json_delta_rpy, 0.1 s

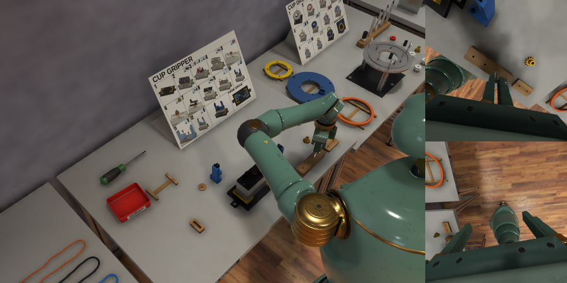R 329 -360 233, -1 0 -100, -77 -64 0, 110. L 453 8 82, 0 -1 -100, 81 -59 1, 8. Base. Camera -325 598 1184, 62 -17 -76, -26 -97 0

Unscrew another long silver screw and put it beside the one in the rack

{"left": {"grip": 0.00}}
